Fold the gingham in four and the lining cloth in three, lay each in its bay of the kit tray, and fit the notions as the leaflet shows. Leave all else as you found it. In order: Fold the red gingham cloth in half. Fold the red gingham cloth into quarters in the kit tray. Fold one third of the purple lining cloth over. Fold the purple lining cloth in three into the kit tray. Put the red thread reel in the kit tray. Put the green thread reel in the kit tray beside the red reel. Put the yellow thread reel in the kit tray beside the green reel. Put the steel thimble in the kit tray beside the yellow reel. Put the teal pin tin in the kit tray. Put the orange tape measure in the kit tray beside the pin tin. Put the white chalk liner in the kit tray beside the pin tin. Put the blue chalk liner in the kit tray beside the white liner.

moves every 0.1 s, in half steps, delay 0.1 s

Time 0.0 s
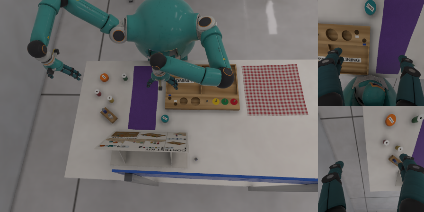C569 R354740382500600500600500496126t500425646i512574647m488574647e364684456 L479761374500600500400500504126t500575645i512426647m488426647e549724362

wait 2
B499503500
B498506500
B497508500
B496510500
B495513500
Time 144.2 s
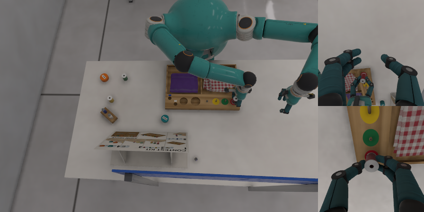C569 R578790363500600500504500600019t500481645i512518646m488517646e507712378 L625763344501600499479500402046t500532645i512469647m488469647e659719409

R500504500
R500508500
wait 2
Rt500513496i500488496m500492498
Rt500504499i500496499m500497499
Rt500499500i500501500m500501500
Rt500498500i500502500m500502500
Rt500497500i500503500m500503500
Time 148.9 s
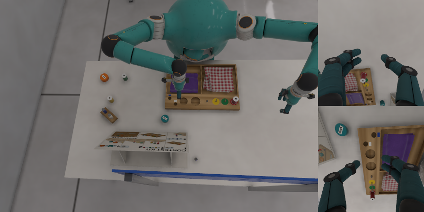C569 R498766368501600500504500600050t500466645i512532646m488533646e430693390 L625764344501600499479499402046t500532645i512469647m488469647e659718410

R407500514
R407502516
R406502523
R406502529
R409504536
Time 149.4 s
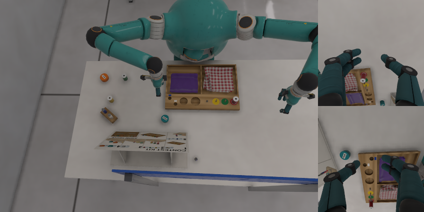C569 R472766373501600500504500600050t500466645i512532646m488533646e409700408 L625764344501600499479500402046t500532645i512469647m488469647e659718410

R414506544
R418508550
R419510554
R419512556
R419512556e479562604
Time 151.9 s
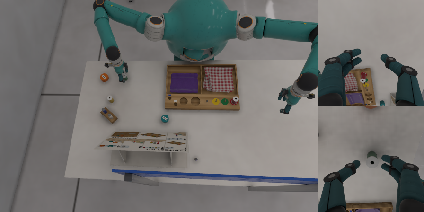C569 R418793409500600500504500600050t500466645i512532646m488533646e398728480 L625763344501600499479500402046t500532645i512469647m488469647e659718410

R500516502
hold
R500502500
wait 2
Rt500505500i500496500m500495500
hold
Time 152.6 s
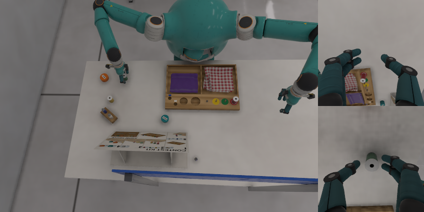C569 R418796409500600500504500600050t500466645i512532646m488533646e398727480 L625763344501600499479500402046t500532645i512469647m488469647e659718410

Rt500505500
Rt500505500i500496500m500495500
Rt500505500i500496500m500495500
Rt500505500m500495500
Rt500505500i500496500m500495500
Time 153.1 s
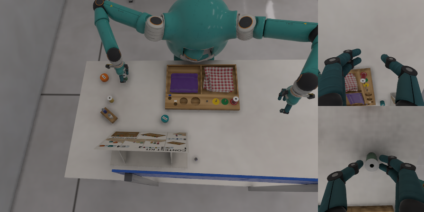C569 R418796409500600500504500600035t500474645i512526646m488525646e398727480 L625763344501600499479500402046t500532645i512469647m488469647e659718410

Rt500505500i500496500m500495500
Rt500505500i500496501m500495500
Rt500505500i500496500m500495500
Rt500505500i500496500m500495500
Rt500499500i500501500m500495500
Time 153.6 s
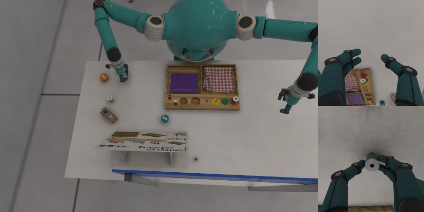C569 R418796409500600500504500600023t500480646i512522647m488519647e398727480 L625763344501600499479500402046t500532645i512469647m488469647e659718410

Rt500503498i500497499m500498499
Rt500509497i500494498m500495498
Rt500511496i500493498
Rm500495498
Ri500492498m500494498
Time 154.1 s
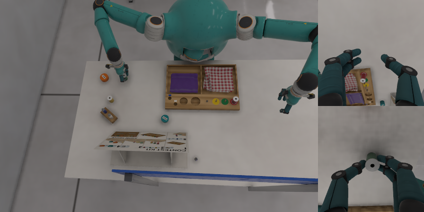C569 R418796409500600500504500600020t500482645i512521646m488517646e398727480 L625763344501600499479500402046t500532645i512469647m488469647e659718410

R500488500t500508497
R502464498
R509440491
R522424482
R537426470t500509497e479492448
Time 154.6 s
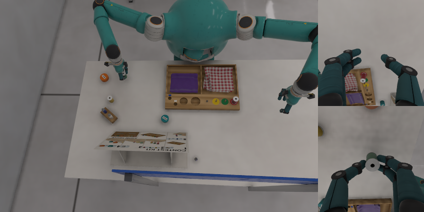C569 R420786407500600500504500600020t500482645i512521646m488517646e398727480 L625763344501600499479500402046t500532645i512469647m488469647e659718410

R555440461t500510496i500491497m500492497
R566454454t500511496i500490497
R576466449t500512496i500489497m500491497
R578472447t500510497i500491498m500493498
R575478445t500508497i500492498m500494498
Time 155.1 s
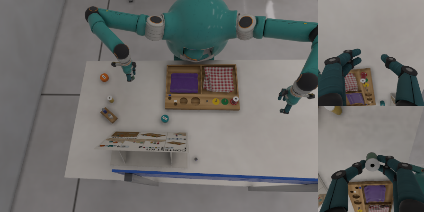C569 R437772396500600500504500600020t500482645i512521646m488517646e392721459 L625763344501600499479500402046t500532645i512469647m488469647e659718410

R575482445m500495498
R577484445t500508497
R581486446
R582488450
R582490456e545472403
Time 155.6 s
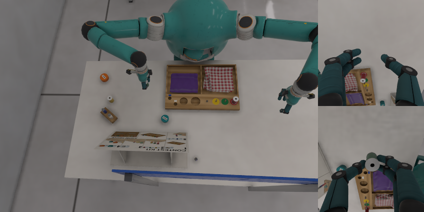C569 R458768381500600500504500600020t500482645i512521646m488517646e396711426 L625763344501600499479500402046t500532645i512469647m488469647e659717410

R587492462
R589494468
R592496474
R593498480e570476425
R591498484
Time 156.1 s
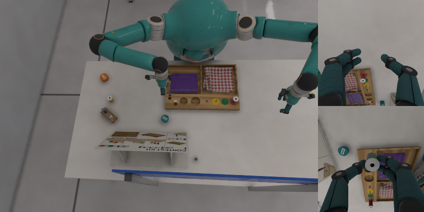C569 R483766372500600500504500600020t500482645i512521646m488517646e411705400 L625763344501600499479500402046t500532645i512469647m488469647e659718410

R591500486
R593504486
R593506486
R593504486e588488454
R595504487
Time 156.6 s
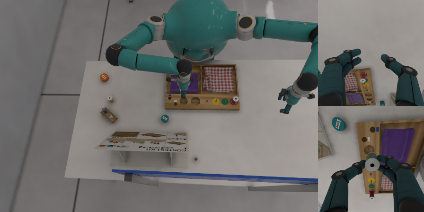C569 R509767368500600500504500600020t500482645i512521646m488517646e433701383 L625763344501600499479500402046t500532645i512469647m488469647e659718409

R597506489
R595510489t500510496i500490497m500493498
R594508491
R594508493t500511496i500489497
R596508493i500489496m500492497e594504491
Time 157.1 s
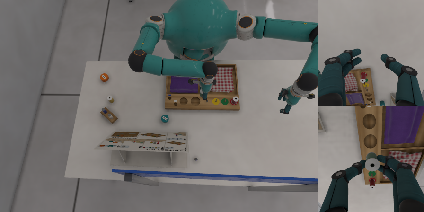C569 R535769365500600500504500600019t500482645i512521646m488516646e459700374 L625764344501600499479500402046t500532645i512469647m488469647e659718410

R592514496
R590522498t500511496
R582532497
R568542496
R552540497
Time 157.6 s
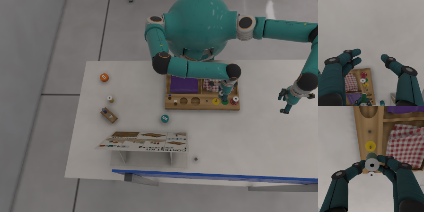C569 R559775364500600500504500600019t500482645i512521646m488516646e484705372 L625763344501600499479499402046t500532645i512469647m488469647e659718409

R536530497
R520516498
R508506499
hold
hold
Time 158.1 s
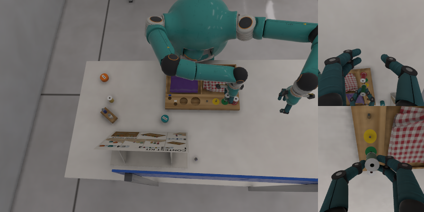C569 R566781364500600500504500600019t500482645i512521646m488516646e493709373 L625763344501600499479500402046t500532645i512469647m488469647e659718409

R498504498
R496506498
R496508498
R498508496
R498506498
hold
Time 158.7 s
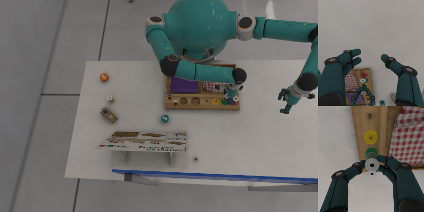C569 R565782363500600500504500600019t500482645i512521646m488516646e492710372 L625763344501600499479500402046t500532645i512469647m488469647e659718409

hold
hold
R500502500
R500506500
R502508500
R502508500
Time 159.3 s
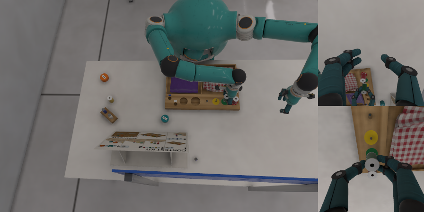C569 R565783363500600500504500600019t500482645i512521646m488516646e492711372 L625763344501600499479500402046t500532645i512469647m488469647e659718409

R500508498
R500508498
R500504500
Rm500493499
hold
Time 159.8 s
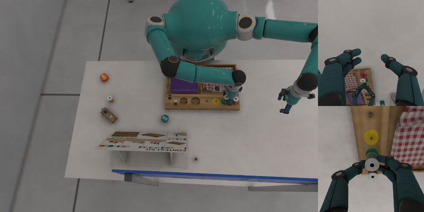C569 R566785363500600500504500600019t500482645i512521646m488516646e493712372 L625763344501600499479500402046t500532645i512469647m488469647e659718409

hold
R500504500
R500510500
R498516500
R500518500
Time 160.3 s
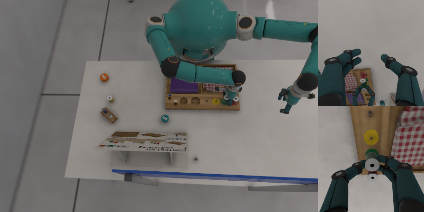C569 R566786363500600500504500600019t500482645i512521646m488516647e493712371 L625763344501600499479500402046t500532645i512469647m488469647e659718409

R500516500
R500514500
R500512500
R500510500
hold
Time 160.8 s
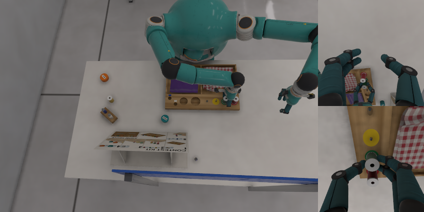C569 R566790363500600500504500600019t500482645i512521646m488516647e493714371 L625763344501600499479500402046t500532645i512469647m488469647e659718409

hold
hold
Rt500506498i500494498m500496498
Rt500501500i500499500m500499500
Rt500499500i500501500m500502500
Rt500498500i500503500m500503500
